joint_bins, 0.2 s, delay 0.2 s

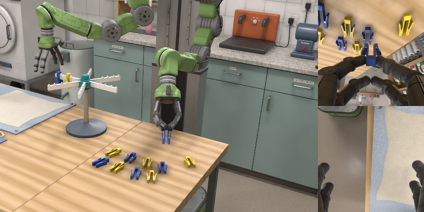R joints 46 -23 74 63 119 150 68, 346 -473 165, 0 0 -100, 100 7 0, 126, tips 18 -74 147, 18 74 147, -18 74 147, -18 -74 147. L joints 1 -18 52 74 8 -87 -36, 589 282 142, 54 30 -79, -49 87 0, 11, tips 19 13 147, 18 -14 147, -18 -8 145, -18 8 144. Torso joints 837. Base. Camera 1740 828 741, -83 -42 -38, -47 88 5

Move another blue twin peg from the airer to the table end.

129 128 128 128 128 128 128 255 128 128 128 128 128 128 128 128 128 128 128 128 128 119 120 131 118 147 128 0 128 128 128 129 128 128 128 128 128 128 128 128 128 128 128 128
